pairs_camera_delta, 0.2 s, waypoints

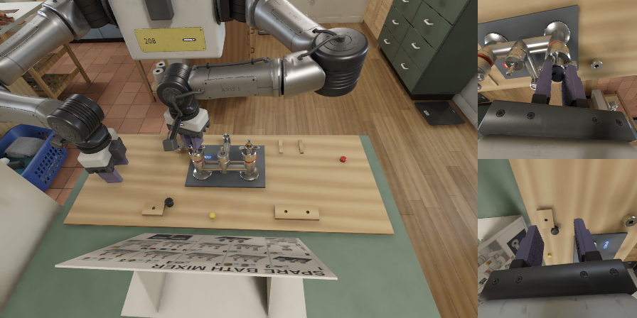R -314 27 605, 5 62 78, -4 -78 62, 46. L -124 -49 643, 5 62 78, -92 -27 27, 18. Base. Camera 1485, -5 -62 -78

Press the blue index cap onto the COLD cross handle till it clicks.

R: position x=+0 y=+0 z=+0 | L: position x=+1 y=+2 z=+3 rotation rx=+0.0 ry=+0.1 rz=-0.1 grip=-8
